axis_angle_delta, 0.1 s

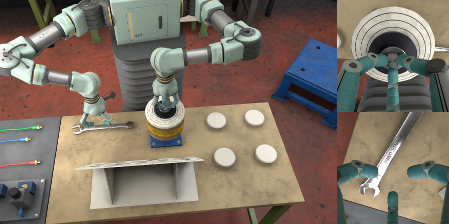R 317 -272 869, 4 -1 -100, 99 -11 4, 48, tips 0 -32 133, 27 16 132, -28 16 133. L 398 9 1017, 0 0 -100, 46 -89 0, 17, tips 0 16 145, 14 -9 145, -14 -8 145. Base. Camera 1101 -131 1936, -58 13 -80, 21 98 0

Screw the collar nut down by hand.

right position: 0.0 0.0 0.0; gripper: 4.8; thumb: 0.0 0.0 0.0; index: 0.0 0.0 0.0; middle: -0.1 0.0 0.0
left position: 0.1 -0.1 0.0; rotation: 0.00 0.00 -1.00 39.0; gripper: 1.1; thumb: 0.0 -2.3 -1.3; index: -2.8 1.7 -2.2; middle: 2.9 1.6 -2.1
base: 0.0 0.0 0.0
